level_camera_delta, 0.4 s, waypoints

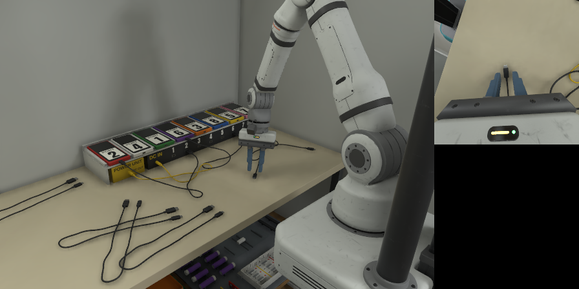R 123 567 1028, -4 98 -17, -97 0 25, 24. Base. Camera 600, 0 43 90, 100 0 0

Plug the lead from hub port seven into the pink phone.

R501519500
